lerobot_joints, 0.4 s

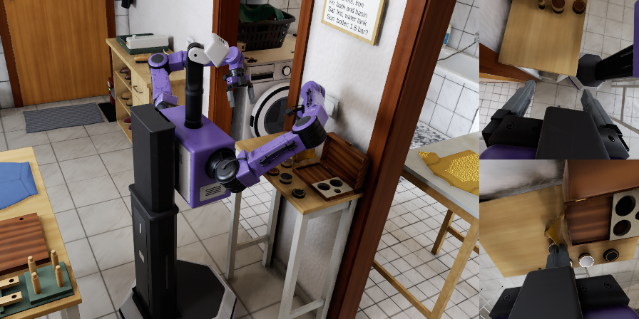R joints 132 27 63 88 -20 -105 88, 510 -108 126, 0 1 -100, -7 -100 -1, 3. L joints 153 67 44 107 -8 -100 -31, 434 244 153, -4 -50 -86, -100 7 0, 94. Torso joints 612. Base. Camera -653 -1276 1011, 50 69 -53, 83 -55 8
{"right_j1.pos": 131.6, "right_j2.pos": 27.1, "right_j3.pos": 62.6, "right_j4.pos": 88.3, "right_j5.pos": -20.4, "right_j6.pos": -104.6, "right_j7.pos": 88.2, "right_grip.pos": 3, "left_j1.pos": 153.4, "left_j2.pos": 66.7, "left_j3.pos": 43.9, "left_j4.pos": 107.3, "left_j5.pos": -8.5, "left_j6.pos": -99.6, "left_j7.pos": -30.6, "left_grip.pos": 100, "t1.pos": 612.3, "forward.pos": 0.0, "left.pos": 0.0, "turn_left.pos": 0.0}

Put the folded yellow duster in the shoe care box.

{"right_j1.pos": 128.1, "right_j2.pos": 45.2, "right_j3.pos": 61.0, "right_j4.pos": 99.2, "right_j5.pos": -30.1, "right_j6.pos": -94.3, "right_j7.pos": 78.2, "right_grip.pos": 0, "left_j1.pos": 153.4, "left_j2.pos": 66.6, "left_j3.pos": 43.9, "left_j4.pos": 107.4, "left_j5.pos": -8.5, "left_j6.pos": -99.5, "left_j7.pos": -30.6, "left_grip.pos": 100, "t1.pos": 612.2, "forward.pos": 0.0, "left.pos": 0.0, "turn_left.pos": 0.0}
